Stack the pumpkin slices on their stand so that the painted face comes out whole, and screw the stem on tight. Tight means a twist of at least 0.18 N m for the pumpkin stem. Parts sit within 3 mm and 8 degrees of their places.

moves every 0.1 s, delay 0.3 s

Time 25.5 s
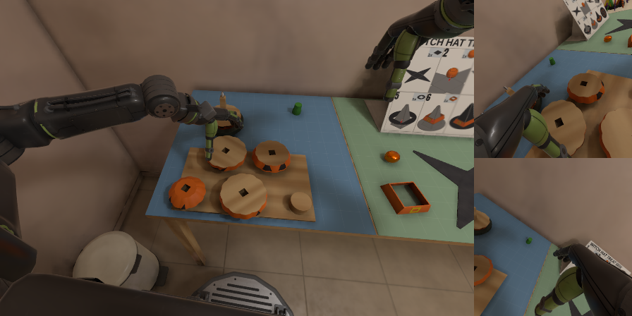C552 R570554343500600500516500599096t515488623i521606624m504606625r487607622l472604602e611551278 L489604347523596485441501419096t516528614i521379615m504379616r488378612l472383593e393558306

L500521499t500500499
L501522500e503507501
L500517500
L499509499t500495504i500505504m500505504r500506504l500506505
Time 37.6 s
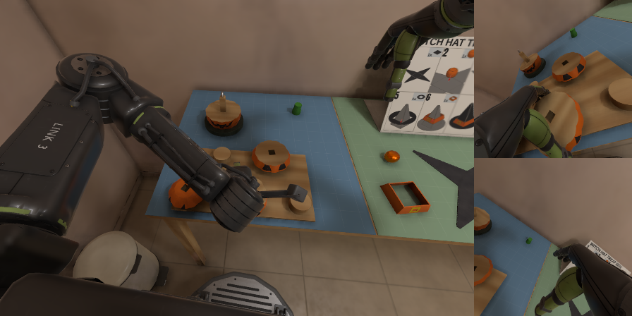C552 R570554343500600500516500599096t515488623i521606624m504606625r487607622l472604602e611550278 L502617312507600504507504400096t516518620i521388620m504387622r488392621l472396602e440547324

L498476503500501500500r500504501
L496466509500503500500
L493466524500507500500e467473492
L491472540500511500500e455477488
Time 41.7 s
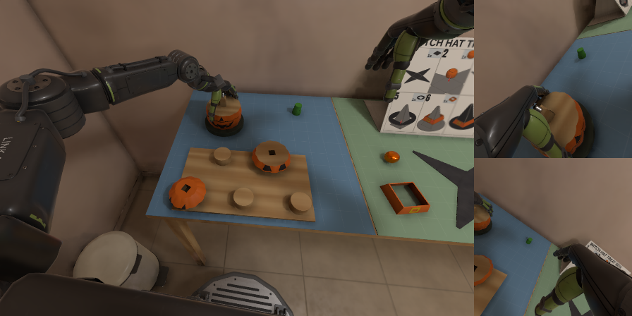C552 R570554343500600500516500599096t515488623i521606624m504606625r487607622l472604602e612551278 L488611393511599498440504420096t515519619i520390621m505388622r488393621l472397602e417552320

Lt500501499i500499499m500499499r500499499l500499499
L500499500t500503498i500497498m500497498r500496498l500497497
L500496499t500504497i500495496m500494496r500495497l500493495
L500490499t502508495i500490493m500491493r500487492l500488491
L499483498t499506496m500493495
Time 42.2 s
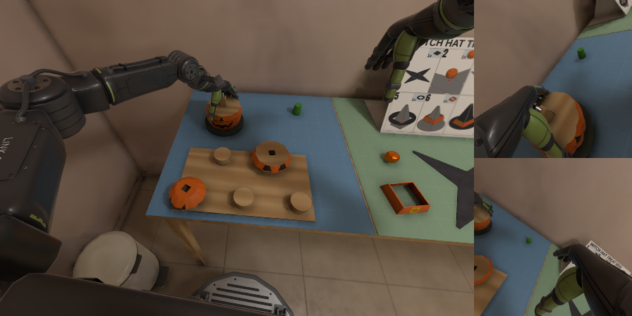C552 R570554343500600500516500599096t515488623i521606624m504606625r487607622l472604602e612551277 L488611393511599498440504420096t515522618i520389621m504387621r488392620l472398603e417553320

L499470498t499504497i501494497r500491494
L499459497t499500499r500496497l499495496e499478499
L506454490500499501500
L514458480500498501500l499496497
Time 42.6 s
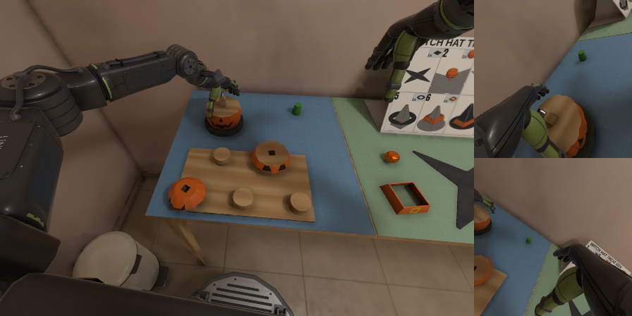C552 R570554343500600500516500599096t515488623i521606624m504606625r487607622l472604602e612550277 L488601393511599498440505420096t515529613i521379614m504378615r488379612l473389597e416549319

L523472470501497501500l499496496
L528488462501496502500t502500500l499496496
L532501458501496502500
L533509457501496502500i500502501r500502501l499498498
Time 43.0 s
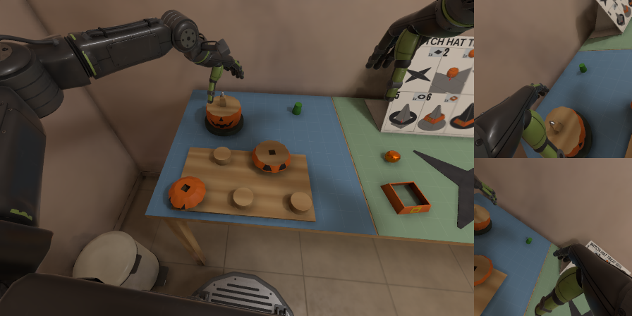C552 R570553343500600500516500599096t515488623i521606624m504606625r487607622l472604602e611550277 L493587385510600499442505419096t513528614i521378614m504378615r488377611l472385594e415538318

L531515459501495502500t501497502i500504502m500501501e516493504
L530519462501495501500t501498502i500503502m500503502r500502502l500499499e520496506
L530521463501495501500t500497502m500501501l500499499
L530522463501495502500i500501501m500503502r500502502l500499500
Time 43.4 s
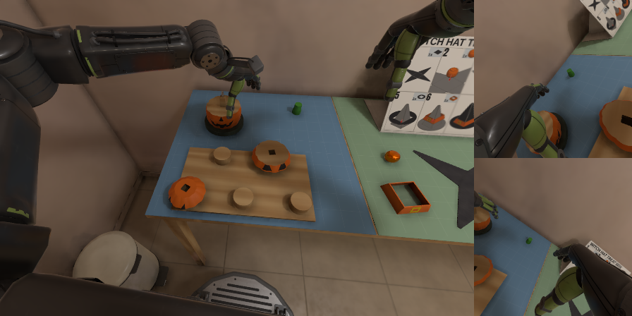C552 R570553343500600500516500599096t515488623i521606624m504606625r487607622l472604602e611550278 L506590367506600502447505415096t515527614i521380615m504378615r488379612l472385594e419533318

L528522464501495502500t500498500m500501500
L525520467501496502500t500499500m500502501
L518515476501497501500t500498501i500502501
L511509486t500501500i499500500m500499500
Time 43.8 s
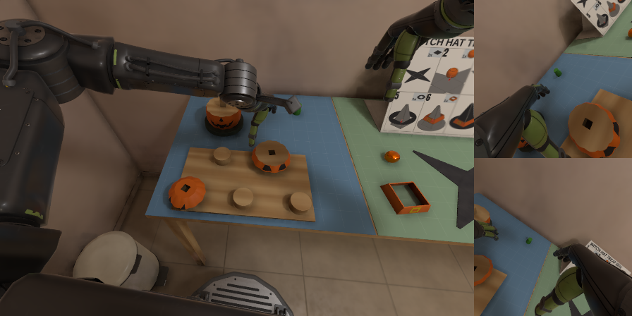C552 R570554343500600500516500599096t515488623i521606624m504606625r487607622l472604602e611550277 L519600352504600504454505411096t515524616i521382617m504381617r488381614l472385594e430535322

L504504493i500499500m500500501
Li500499500
hold
hold
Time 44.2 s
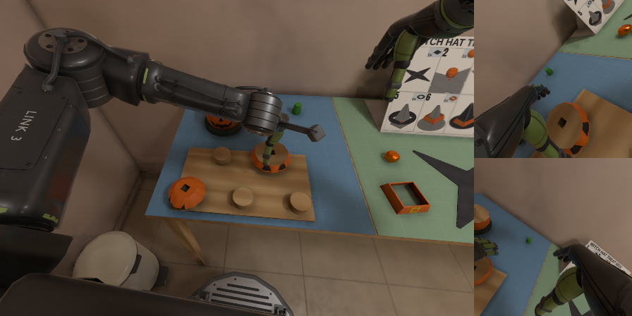C552 R570554343500600500516500599096t515488623i521606624m504606625r487607622l472604602e611550278 L524605345502600505456506410096t515523616i521382617m504381618r488381614l472385594e437538323

hold
hold
hold
L498498500
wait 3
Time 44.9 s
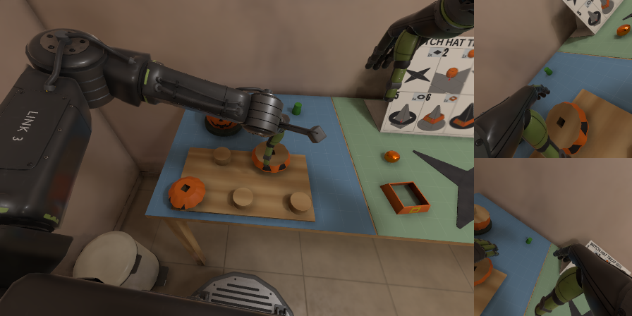C552 R570554343500600500516500599096t515488623i521606624m504606625r487607622l472604602e611550278 L524605345502600505456505410096t515524616i521382617m504382619r488381614l472385594e437538323

L499503499e503499500
L499508498
L499514497
L498520497500500501500
L498523498
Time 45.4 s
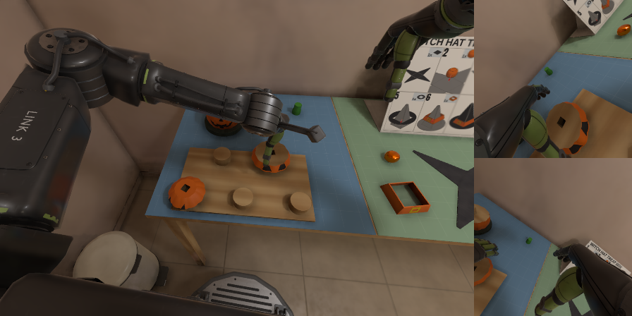C552 R570554343500600500516500599096t515488623i521606624m504606625r487607622l472604602e611550278 L524607345503600505456505410096t515524616i521382617m504382619r488381614l472385594e438538323

L498522500
L498517499
L498510499t500498501i500507504m500506503r500505503l500504503
L499505499t500495503
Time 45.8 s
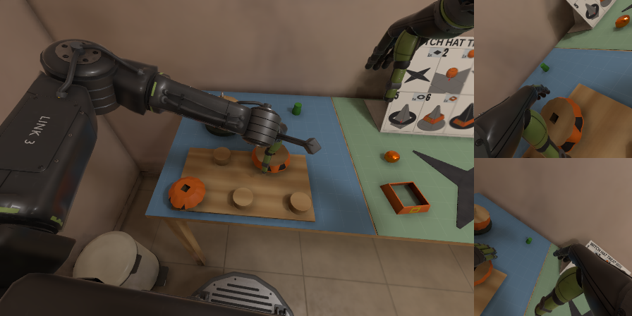C552 R570554343500600500516500599096t515488623i521606624m504606625r487607622l472604602e611550277 L524615344502600505456505410096t515524616i521382617m504382619r488381614l472385594e439544324

L499503499i500507504m500506503r500505503l500504504
Li500505503m500504503r500504503l500506505
Li501500500m500504503r500504503
Li500500499m500504502r500504503
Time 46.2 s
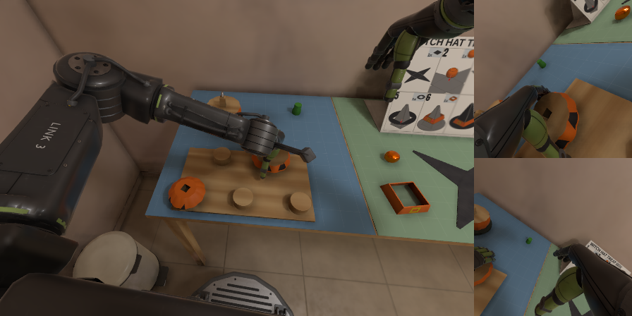C552 R570554343500600500516500599096t515488623i521606624m504606625r487607622l472604602e611550277 L524620344502600505456505410096t515521618i521388621m504387621r488385617l472388596e439547324

Lt500503498m500506502r500506502l500506504
Lm500505501r500506502
Lt500499500i500499500m499500500r500503501l500502501
Lt500492504i500501501m500499500
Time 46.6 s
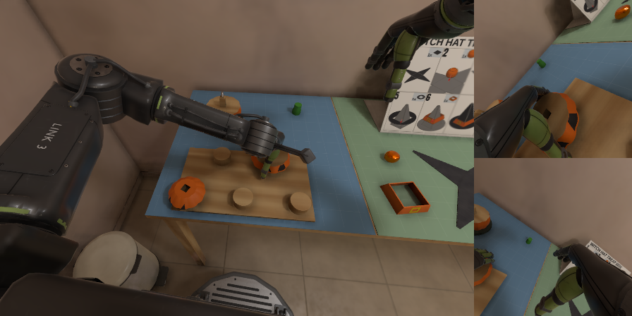C552 R570554343500600500516500599096t515488623i521606624m504606625r487607622l472604602e611550277 L524620344502600505456505410096t515519619i521389621m504392624r488390620l472393601e439547324

Lt500487505i500504502m500501500
Lt500487504i500506502
Lm500504500
Lt499492502i500509503m500508502r500502501l499498499
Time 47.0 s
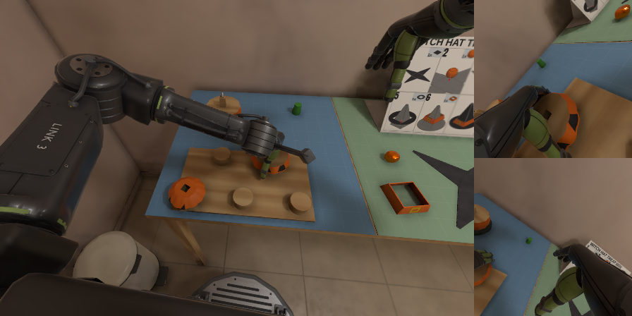C552 R570554343500600500516500599096t515488623i521606624m504606625r487607622l472604602e611550278 L524620344502600505456505410096t515518620i521389621m504393625r488394622l472399604e439547324

Lm500509502
L500498500
L499495500e501494500
L499489500
